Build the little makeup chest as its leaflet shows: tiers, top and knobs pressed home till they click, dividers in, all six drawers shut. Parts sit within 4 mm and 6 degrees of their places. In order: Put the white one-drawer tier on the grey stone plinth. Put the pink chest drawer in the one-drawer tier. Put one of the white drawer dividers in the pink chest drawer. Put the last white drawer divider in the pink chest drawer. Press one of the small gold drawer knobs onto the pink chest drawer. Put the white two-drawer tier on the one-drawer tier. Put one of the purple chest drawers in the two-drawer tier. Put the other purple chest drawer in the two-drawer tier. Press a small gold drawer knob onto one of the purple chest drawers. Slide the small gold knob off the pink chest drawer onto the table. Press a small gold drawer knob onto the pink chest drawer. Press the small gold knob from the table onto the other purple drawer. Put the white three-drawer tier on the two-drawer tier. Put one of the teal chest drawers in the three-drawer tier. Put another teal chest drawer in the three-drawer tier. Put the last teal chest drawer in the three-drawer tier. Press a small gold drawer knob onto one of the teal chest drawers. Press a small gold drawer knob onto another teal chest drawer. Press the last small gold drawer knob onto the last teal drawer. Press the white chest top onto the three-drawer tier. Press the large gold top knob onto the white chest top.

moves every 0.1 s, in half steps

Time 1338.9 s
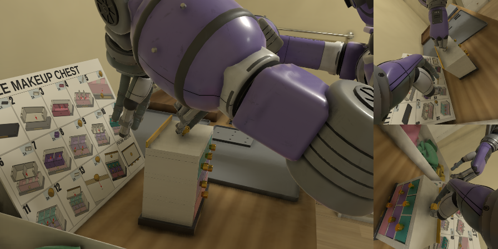C519 R506561428460587530441500419008t514531624i515564625m507545563r490543556e549526508 L482550393480598502488500401024t515473624i521434626m504434626r487434621e541529328

R500504502i502488497
hold
R500504500
hold
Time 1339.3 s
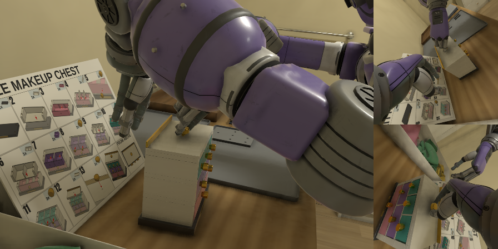C519 R506562428460587530441500419008t514532624i515564625m507545563r490543556e549527508 L482550393480598502488500401024t515473624i521434626m504434626r487434621e541529328

hold
hold
hold
R500504502t502514495i502485495
Ri502484495
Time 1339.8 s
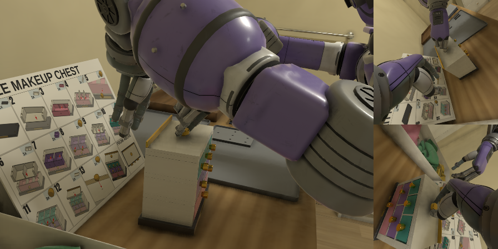C519 R506563428460587530441500419008t514532624i515564625m507545563r490543556e549527508 L482550393480598502488500401024t515473624i521434626m504434626r487434621e541529328

R500504500
hold
hold
hold
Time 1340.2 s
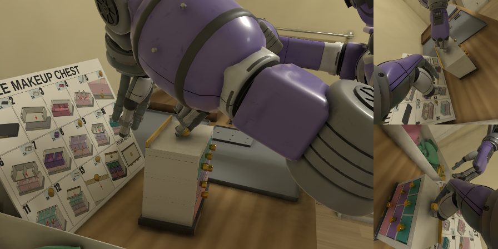C519 R506563428459587530441500419008t514532624i515564625m507545563r490543556e549527508 L482550393480598502488500401024t515473624i521434626m504434626r487434621e541529328

R500504502
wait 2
R500506500t503517495i503481494
Rt504524491i505475490
R500508500t504525491i505474490
Rt503526490i503474489
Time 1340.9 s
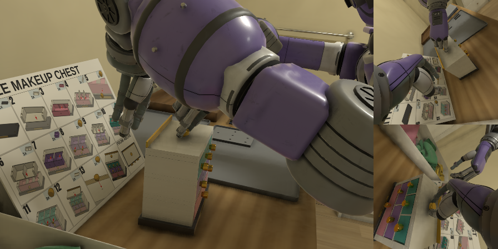C519 R505562428458586529440499420008t517531624i523562625m507545563r490543556e549527508 L482550393480598502488500401024t515473624i521434626m504434626r487434621e541529328

Rt501527490
Rt504526490i491480492
R507520504i490484493
hold
